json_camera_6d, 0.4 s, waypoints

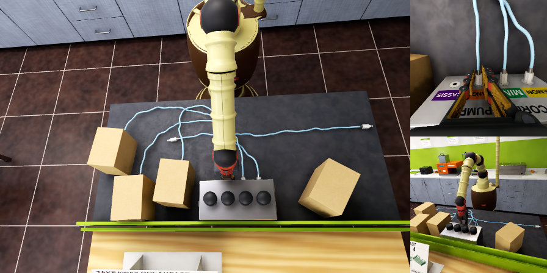R 98 176 1095, 11 41 90, 99 -4 -10, 18. Base. Camera 1148, -11 -36 -93
{"arm": {"position": [0.098, 0.176, 1.095], "rotation": [0.003, -0.911, 0.413, 0.994, -0.044, -0.104], "gripper": 0.018}, "base": [0.000, 0.000, 0.000]}

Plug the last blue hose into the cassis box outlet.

{"arm": {"position": [0.100, 0.152, 1.071], "rotation": [-0.008, -0.910, 0.414, 0.994, -0.052, -0.097], "gripper": 0.036}, "base": [0.000, 0.000, 0.000]}
